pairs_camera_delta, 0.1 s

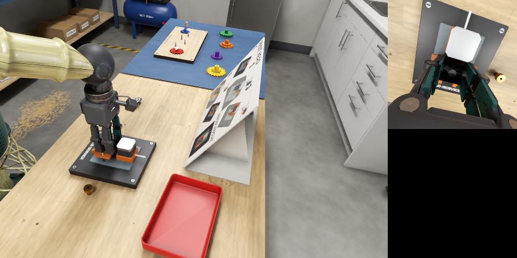R -235 34 701, -8 75 65, -21 63 -75, 39. Camera 573, 8 -75 -65

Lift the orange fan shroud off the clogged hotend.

position x=+0 y=-2 z=-2 grip=-6
